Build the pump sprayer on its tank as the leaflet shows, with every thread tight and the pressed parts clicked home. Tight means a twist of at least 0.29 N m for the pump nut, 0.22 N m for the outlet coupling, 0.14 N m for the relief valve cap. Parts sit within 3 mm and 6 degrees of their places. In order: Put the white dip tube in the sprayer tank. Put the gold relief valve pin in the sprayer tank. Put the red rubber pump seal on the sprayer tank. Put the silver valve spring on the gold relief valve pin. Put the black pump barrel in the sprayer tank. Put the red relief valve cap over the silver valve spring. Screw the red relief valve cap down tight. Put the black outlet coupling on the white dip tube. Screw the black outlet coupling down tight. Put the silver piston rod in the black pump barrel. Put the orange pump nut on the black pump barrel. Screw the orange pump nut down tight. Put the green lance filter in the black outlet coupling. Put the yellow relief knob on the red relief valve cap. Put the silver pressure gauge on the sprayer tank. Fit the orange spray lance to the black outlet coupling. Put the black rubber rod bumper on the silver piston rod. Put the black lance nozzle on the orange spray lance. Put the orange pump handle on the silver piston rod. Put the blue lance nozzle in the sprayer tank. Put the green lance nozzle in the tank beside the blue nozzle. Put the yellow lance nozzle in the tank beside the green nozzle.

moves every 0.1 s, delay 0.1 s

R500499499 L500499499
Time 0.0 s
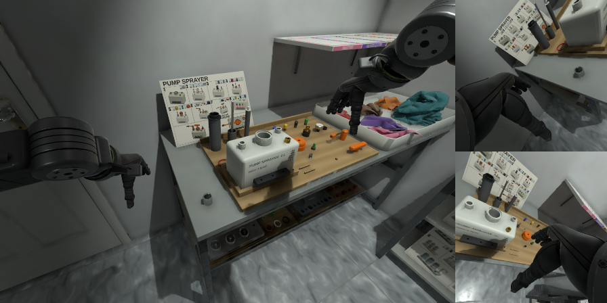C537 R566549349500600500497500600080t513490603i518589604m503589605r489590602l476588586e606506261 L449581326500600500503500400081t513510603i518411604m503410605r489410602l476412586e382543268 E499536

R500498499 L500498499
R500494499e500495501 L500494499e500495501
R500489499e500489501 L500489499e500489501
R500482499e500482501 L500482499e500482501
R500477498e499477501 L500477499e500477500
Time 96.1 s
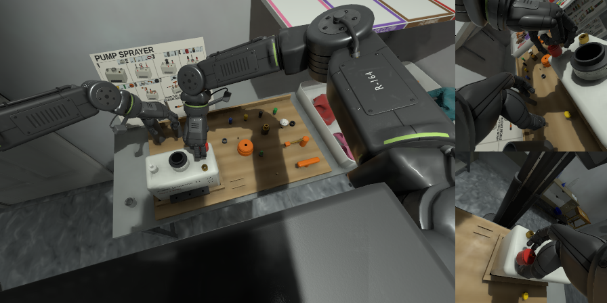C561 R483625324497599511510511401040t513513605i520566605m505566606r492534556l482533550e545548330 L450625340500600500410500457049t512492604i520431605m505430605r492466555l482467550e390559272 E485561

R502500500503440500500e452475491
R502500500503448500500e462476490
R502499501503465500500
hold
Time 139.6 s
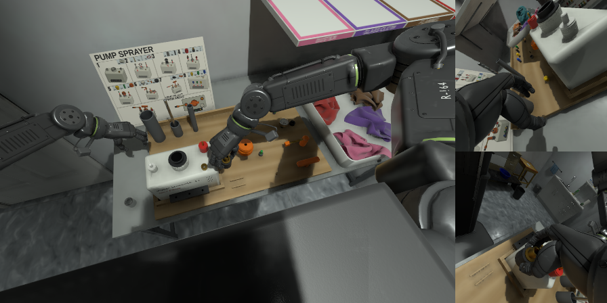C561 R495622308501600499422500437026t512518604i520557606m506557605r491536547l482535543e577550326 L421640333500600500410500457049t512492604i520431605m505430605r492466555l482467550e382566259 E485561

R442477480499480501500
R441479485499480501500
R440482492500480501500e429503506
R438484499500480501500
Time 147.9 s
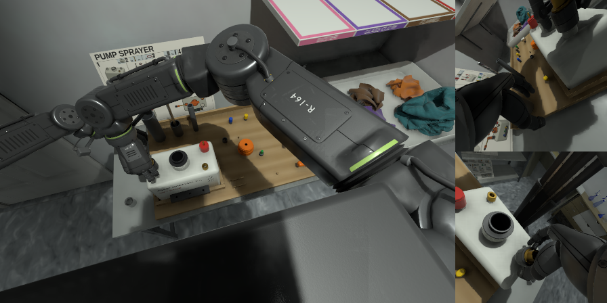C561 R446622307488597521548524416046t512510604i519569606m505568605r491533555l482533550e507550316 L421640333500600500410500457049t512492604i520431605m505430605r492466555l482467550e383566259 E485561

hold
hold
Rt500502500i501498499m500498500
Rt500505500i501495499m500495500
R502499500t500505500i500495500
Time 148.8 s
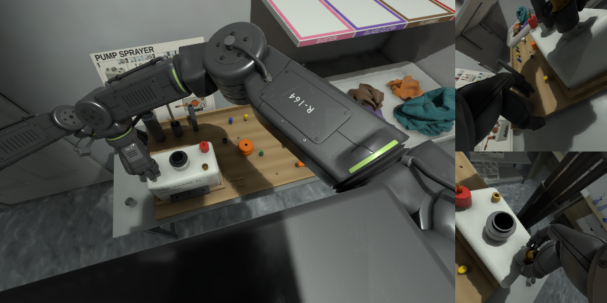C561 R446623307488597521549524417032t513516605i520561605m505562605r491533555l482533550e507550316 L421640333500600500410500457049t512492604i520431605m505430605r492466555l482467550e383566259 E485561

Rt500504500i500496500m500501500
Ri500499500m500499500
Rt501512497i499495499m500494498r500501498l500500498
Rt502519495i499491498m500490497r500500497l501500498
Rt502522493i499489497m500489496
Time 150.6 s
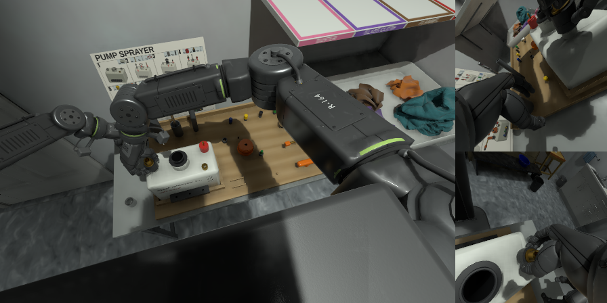C561 R445623307521597514421525444027t513519604i520558605m506560605r492534548l482534544e526561325 L421640333500600500410500457049t512492604i520431605m505430605r492466555l482467550e383567259 E485561

R501500503500569500500
R501500502500569500500
R502500502501570500500
R502500503501570500500e490497497
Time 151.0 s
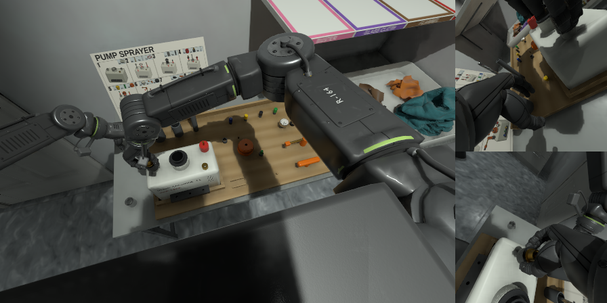C561 R446623307524597494406525522027t513519604i520559605m506560605r492534548l482534544e528558327 L421640333500600500410500457049t512492604i520431605m505430605r492466555l482467550e383567259 E485561

R503500503501570500500e481493494
R504500503501570500500
R504500502501570500500e472493489
R505500501500569500500e466476486
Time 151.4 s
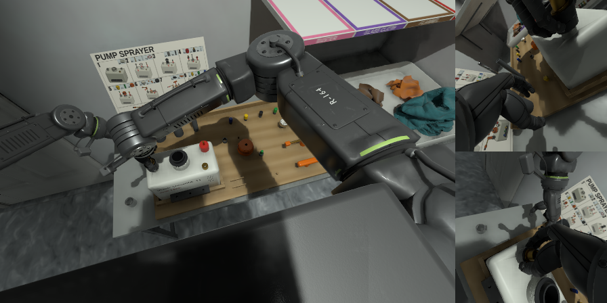C561 R446623308509597477463525590027t514519604i520558605m506560605r492534548l482534544e522557324 L421640333500600500410500457049t512492604i520431605m505430605r492466555l482467550e383567259 E485561

R505500500500564500500e462462482 Le501501502
R504499500500556499500e464462480
R504499500501538499500e476477485
R503499500500520499500t500523493i499490497m499490497r500501499l500501499e487489491
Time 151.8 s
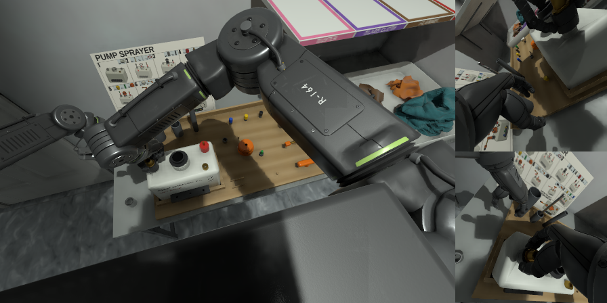C561 R446623308495597476519524595027t514518604i520558605m506559604r492534548l482534544e510545318 L421640333500600500410500457049t512492604i520431605m505430605r492466555l482467550e383566259 E485561

hold
R502499500500501500500
hold
hold
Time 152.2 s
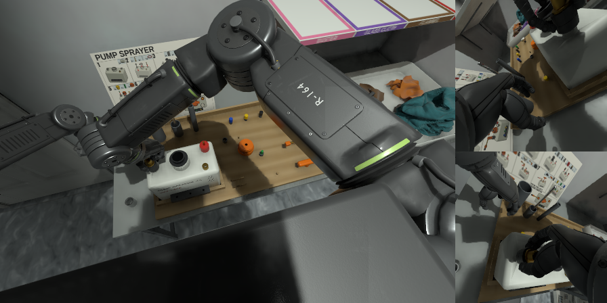C561 R446623308494597477525524594027t514518604i521557605m505559604r492535547l482535543e509544317 L421640333500600500410500457049t512492604i520431605m505430605r492466555l482467550e383566259 E485561

Rt500519495i499493498m500492498r500501500
Rt500507499i499497500m500497500
R503499499t500499500i500501500m500501500r500499500
Rt500499500i500501500r500499500
Rt500499500i500502500m500502500
Rt499499500i500502500m500503500
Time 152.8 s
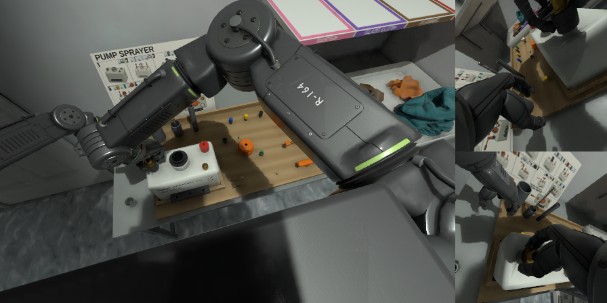C561 R446623308494597477525524594031t514515605i521559605m505560605r492535547l482535543e509544317 L421640333500600500410500457049t512492604i520431605m505430605r492466555l482467550e383566259 E485561

Rt499496500i500505500m500505500r500500501l500500501
Rt499493499i500508500m500507500l500499503
Rt499494499r500499505
Rt499497500i499505500r500499504l501498504
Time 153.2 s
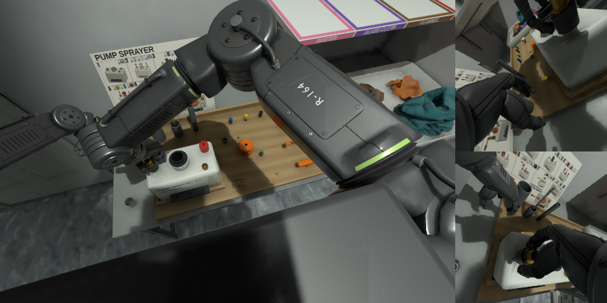C561 R446623308494597477524524594044t513510604i521566605m506567605r492534549l482534545e509544317 L421640333500600500410500457049t512492604i520431605m505430605r492466555l482467550e383566259 E485561

Rt499500500r499501504l500500503
Rm500501500r500500504
R501499499500499500500t500501500l500500501
R501499500500488500500l500500501e507507505
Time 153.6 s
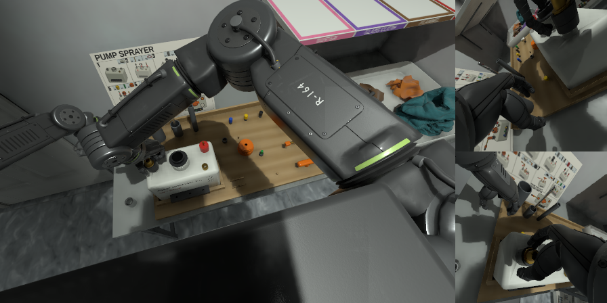C561 R446623308495597477524524594046t512510604i520569605m506568605r492534554l482534548e509544317 L421640333500600500410500457049t512492604i520431605m505430605r492466555l482467550e383566259 E485561

R500499500500475500500r500500501l501499502e515514510
R500499499499457500500e526527516 Le501501501
R499499498499443501500e534538518
R499499499500435501500e534531516
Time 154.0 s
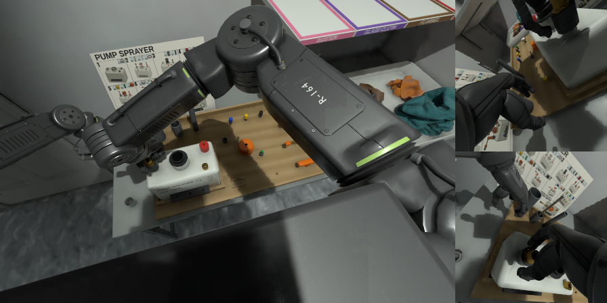C561 R446623308503597475491525596046t513510604i520569605m506569605r492534555l482533550e516551322 L421639333500600500410500457049t512492604i520431605m505430605r492466555l482467550e383566259 E485561

R500499499501432501500
R500499498500431501500
R499499497500430501500
R500499497500430501500
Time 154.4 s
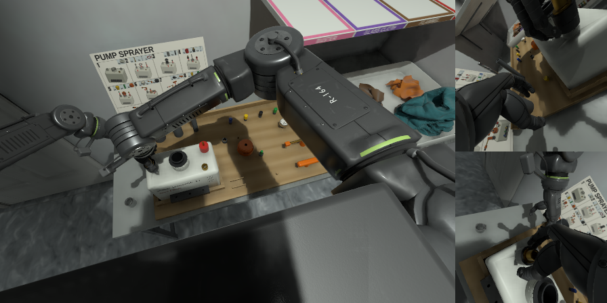C561 R446623307521597485423525559046t513510604i520569605m506569605r492534555l482533550e525555326 L421640333500600500410500457049t512492604i520431605m505430605r492466555l482467550e383567259 E485561

R500499497500430501500
R501499497499431501500
R501499497499431501500
R502499497499431501500
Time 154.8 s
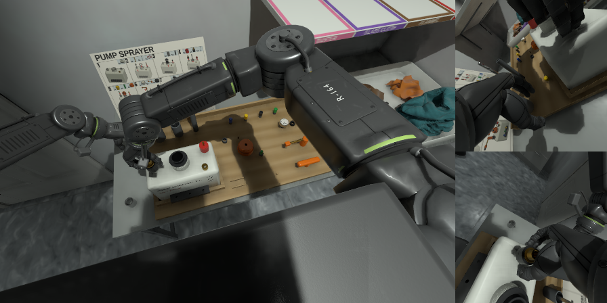C561 R446623307525597506405526481046t513510604i520569605m506569605r492534555l482533550e527557326 L421640333500600500410500457049t512492604i520431605m505430605r492466555l482467550e383567259 E485561

R502499497499431501500
R502499497499430500500
R503499497500430500500
R504500497500430500500e469503485
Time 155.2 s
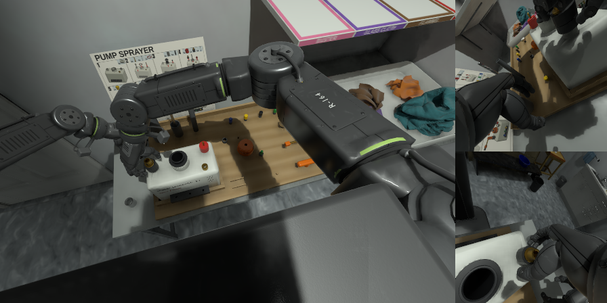C561 R446623307513597521451525416046t513510604i520569605m506569605r492534555l482533550e521563323 L421640332500600500410500457049t512492604i520431605m505430605r492466555l482467550e383567258 E485561

R504500498500431500500e466484485
R504500499500436500500e463465484
R504500500500443500500e465458483
R503499501501462500500e477470487
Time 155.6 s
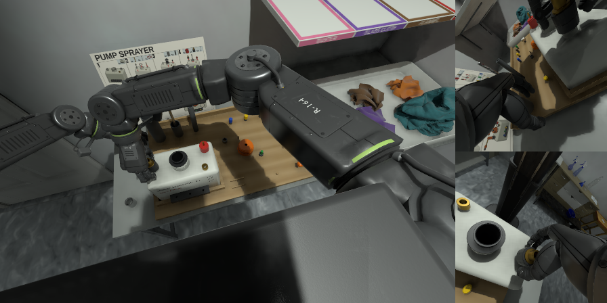C561 R446624307491597522534524409046t513510604i520569605m506569605r492534555l482533550e510555318 L421640333500600500410500457049t512492604i520431605m505430605r492466555l482467550e383567259 E485561

R502499501501481500500
hold
hold
R502500500500500500500
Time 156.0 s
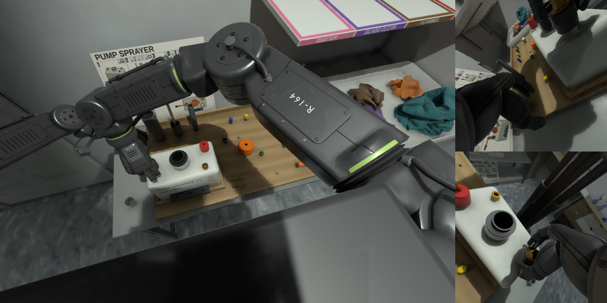C561 R446623307487597521549524416046t513510604i520569605m506569605r492534555l482533550e507550316 L421639333500600500410500457049t512492604i520431605m505430605r492466555l482467550e383566259 E485561

hold
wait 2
R502499499
Rt500505500i500495500m500495500
hold
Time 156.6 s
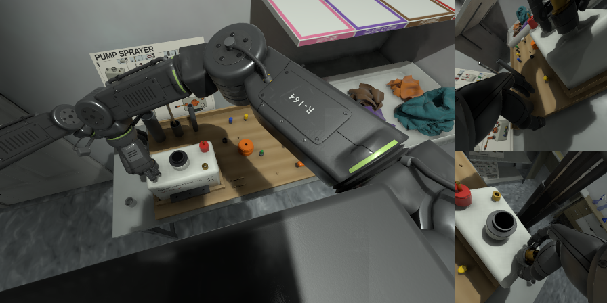C561 R446623307487597521549524416046t513510604i520569605m506569605r492534555l482533550e507550316 L421639333500600500410500457049t512492604i520431605m505430605r492466555l482467550e383566259 E485561

Rt500505500i500495500
Rt500504500i500495500m500496500
Rt500504500i500495500m500496500
Rt500504500i500496500m500496500
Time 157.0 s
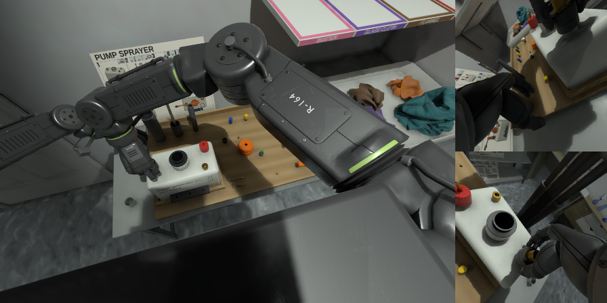C561 R446623307487597521549524416034t513516604i520562605m506563605r492534555l482533550e507550316 L421639333500600500410500457049t512492604i520431605m505430605r492466555l482467550e383566259 E485561

Rt500504500i500501500m500496500
Ri500498500m500499500
Rt501512498i499494499m500495499r500500498l500500499
Rt501515496i499492498m499493497l500500498
Rr500500497
Rt501516496i499491498m500491497l501500498
R501499498500506500500r500500498l501500498
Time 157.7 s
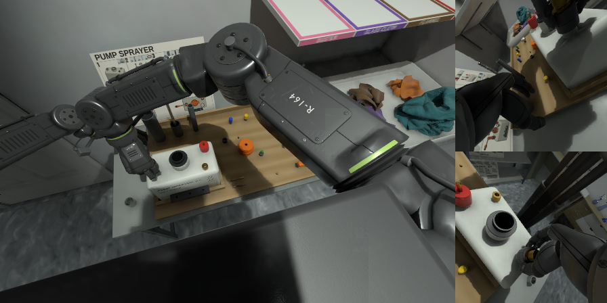C561 R446623307488597521549524416029t512519604i520560605m505561605r492534552l482533548e507550316 L421639333500600500410500457049t512492604i520431605m505430605r492466555l482467550e383566259 E485561

R501499498500518500500t502516496r500500498e508510505
R500499498500534500500t502517496r500500498l500500498e517523510
R500499498500550500500m499491498r499500498l500500498e527530514
R500500499501562500500r499500498e531528515
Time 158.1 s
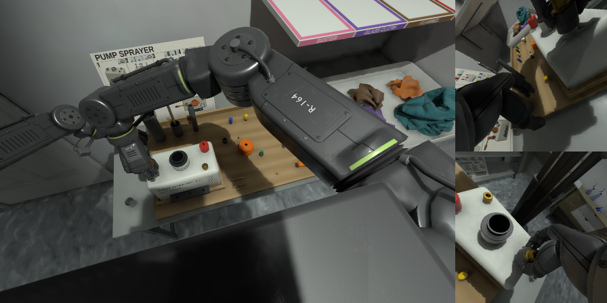C561 R446623307496597524518524405029t512519604i520559605m506560605r492534550l483533545e512557319 L421640333500600500410500457049t512492604i520431605m505430605r492466555l482467550e383567259 E485561

R499500499501567500500t502519495i499491498m499490497r500500498l500501498e534522514
R499500500500569501500t503521494i499490498m500489497r500501498e532521512
R498500501500570501500t503522493i499489497m500488496
R499500502500570501500l500501499
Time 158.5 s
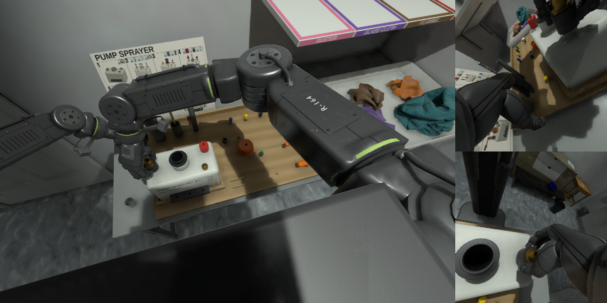C561 R446624307513597521451525417028t512519604i520559605m505560605r492534548l482534544e523564324 L421640333500600500410500457049t512492604i520431605m505430605r492466555l482467550e383566259 E485561

R499499502500569501500r500501499
R500499502500569501500
R501499502500569500500
R502500502500570500500e499492501
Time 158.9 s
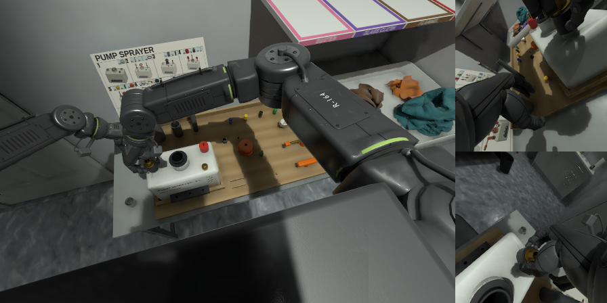C561 R445624307525597502403525491028t513519604i521559605m505560605r492535547l482535543e529561326 L421640333500600500410500457049t512492604i520431605m505430605r492466555l482467550e383567259 E485561

R502500502500570500500e490492498
R503500502501570500500e485492496
R503499503501569500500
R503499502500569500500e476497491
